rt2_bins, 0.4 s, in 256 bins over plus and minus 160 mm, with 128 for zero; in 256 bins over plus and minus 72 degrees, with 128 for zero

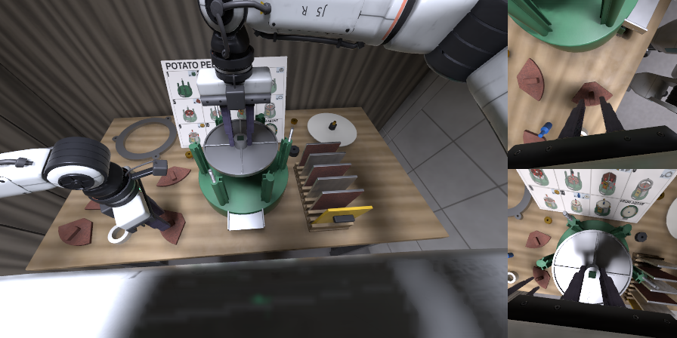R 447 14 210, 0 0 -100, 2 -100 0, 34. L 298 241 67, 0 0 -100, -85 -53 0, 36. Base. Head -3 56. Camera 141 -4 526, 56 -3 -83, -5 -100 0

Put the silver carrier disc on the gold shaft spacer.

0 130 128 90 128 128 128 208 128 128 128 128 128 128 184 128 128 128 128 128
